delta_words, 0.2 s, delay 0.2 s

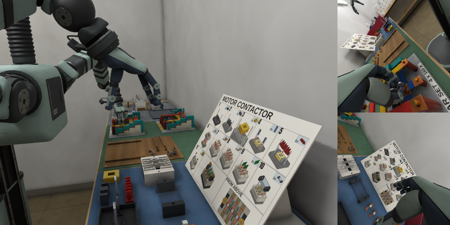R -82 90 480, -1 100 0, 89 1 46, 81, tips 13 -10 103, 18 89 104, 3 90 105, -11 90 102. L -285 345 1236, 6 100 -3, -45 5 89, 18, tips 12 -25 104, 21 -54 105, 6 -55 106, -8 -34 51. Base. Camera 394, -1 23 97, 100 4 0

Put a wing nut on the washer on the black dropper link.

R right 0 tipaway 0 L right 36 up 42 near 42 ccw 7 close 1t500500500i499500500m500501500r500501504 B500500500
